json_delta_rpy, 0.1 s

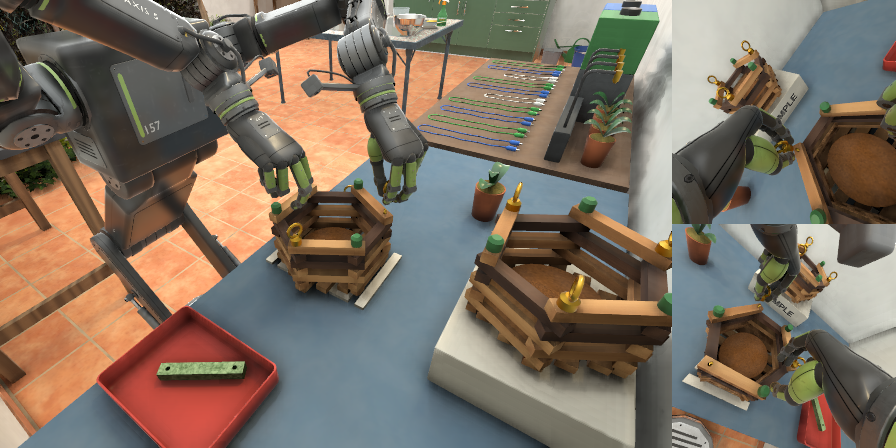R 410 -28 162, 0 -1 -100, 100 0 0, 34, tips 15 23 124, 24 71 126, 7 72 126, -10 40 66, -21 39 60. L 545 74 155, -1 0 -100, -91 42 1, 9, tips 15 -34 125, 24 -56 125, 6 -59 125, -10 -43 56, -22 -42 51. Base. Camera 758 -379 482, -45 64 -62, 83 56 -3

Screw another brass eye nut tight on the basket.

{"right": {"position": {"x": 0.1, "y": 0.6, "z": 0.0}, "grip": 0.36}, "left": {"position": {"x": 0.0, "y": 0.2, "z": -0.5}, "grip": 0.00}}
